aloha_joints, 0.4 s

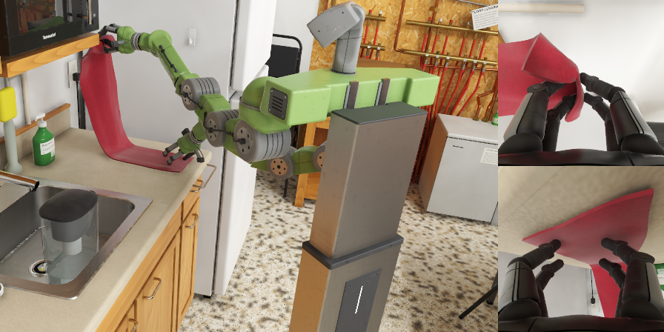R joints -28 33 21 53 148 78 83, 735 104 916, 66 17 -73, -24 97 1, 60, tips 18 -37 147, 18 38 146, -18 38 146, -18 -38 146. L joints 0 79 16 18 115 47 34, 923 323 1341, 86 51 -7, 6 4 100, 2, tips 18 2 146, 18 -16 148, -18 -4 147, -18 9 147. Torso joints 667. Camera -849 930 1709, 73 -55 -41, -56 -82 10
[-0.007, 1.387, 0.278, 0.313, 2.015, 0.827, 0.602, 0.01, 0.018, 0.002, 0.146, 0.018, -0.016, 0.148, -0.018, -0.004, 0.147, -0.018, 0.009, 0.147, -0.488, 0.577, 0.370, 0.933, 2.582, 1.360, 1.442, 0.47, 0.018, -0.037, 0.147, 0.018, 0.038, 0.146, -0.018, 0.038, 0.146, -0.018, -0.038, 0.146, 0.667]

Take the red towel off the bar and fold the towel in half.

[-0.006, 1.396, 0.268, 0.310, 2.014, 0.825, 0.605, 0.00, 0.019, -0.022, 0.130, 0.018, 0.024, 0.124, -0.018, 0.032, 0.122, -0.018, -0.026, 0.124, -0.469, 0.451, 0.439, 1.044, 2.597, 1.431, 1.350, 0.48, 0.019, -0.038, 0.147, 0.018, 0.038, 0.147, -0.018, 0.038, 0.147, -0.018, -0.038, 0.147, 0.667]
